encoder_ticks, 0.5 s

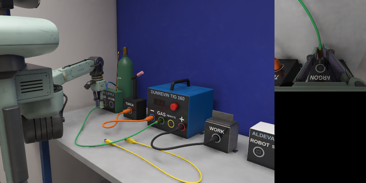R joints -72 96 81 61 -93 -96 10, 732 424 64, 8 -1 -100, 0 100 -1, 15. Torso joints 598. Base. Camera -45 -698 450, 67 71 -22, 72 -69 0
1229,3143,2971,2744,995,956,2160,15,598,0,0,2048

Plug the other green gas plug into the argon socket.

1249,3142,2972,2721,1003,959,2164,0,598,0,0,2048
